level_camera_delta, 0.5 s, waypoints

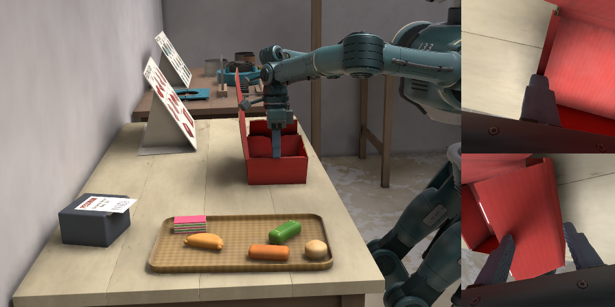R 114 422 1690, -2 88 -47, 3 47 88, 60. L 104 449 1444, -1 99 -12, 3 12 99, 0. Base. Camera 538, -1 30 96, 100 4 0

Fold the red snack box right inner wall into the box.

R496540465504500499503 L500511499500500499500 B500500500
